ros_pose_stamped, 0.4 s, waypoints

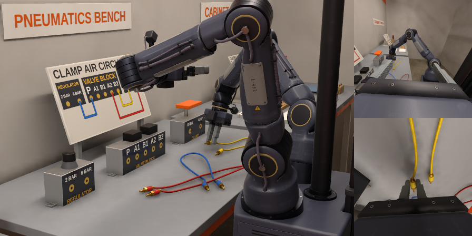R 495 -416 41, 10 35 -93, -96 28 0, 16. L 327 119 400, -15 -99 -7, -99 15 5, 110. Base. Camera -310 1336 587, 47 -85 -23, -88 -48 0
right_pose: {position: {x: 0.4953, y: -0.4157, z: 0.0413}, orientation: {x: -0.592, y: 0.785, z: 0.111, w: 0.146}}
right_gripper: {position: 0.0161}
left_pose: {position: {x: 0.3267, y: 0.1192, z: 0.4003}, orientation: {x: 0.491, y: -0.542, z: 0.431, w: 0.529}}
left_gripper: {position: 0.1100}
base: {forward: 0.0000, left: 0.0000, turn_left: 0.000}

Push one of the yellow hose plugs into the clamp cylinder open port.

right_pose: {position: {x: 0.5013, y: -0.4304, z: 0.0671}, orientation: {x: -0.463, y: 0.865, z: 0.090, w: 0.170}}
right_gripper: {position: 0.0000}
left_pose: {position: {x: 0.3262, y: 0.1195, z: 0.4009}, orientation: {x: 0.491, y: -0.542, z: 0.431, w: 0.529}}
base: {forward: 0.0004, left: -0.0002, turn_left: -0.001}
